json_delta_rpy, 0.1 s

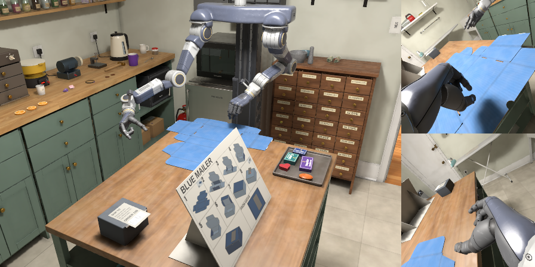R 701 -220 973, 19 91 -37, 97 -23 -7, 52, tips 15 1 125, 15 93 126, 6 43 75, -10 40 66, -21 39 60. L 285 76 949, 20 -18 -96, -88 40 -26, 2, tips 15 -34 124, 16 -59 125, 6 -44 74, -10 -40 66, -22 -39 60. Base. Camera 1812 742 1685, -78 -44 -45, -48 88 -2

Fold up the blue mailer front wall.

{"right": {"position": {"x": -0.1, "y": 1.2, "z": 0.3}}, "left": {"position": {"x": -0.1, "y": 1.2, "z": -0.1}}}
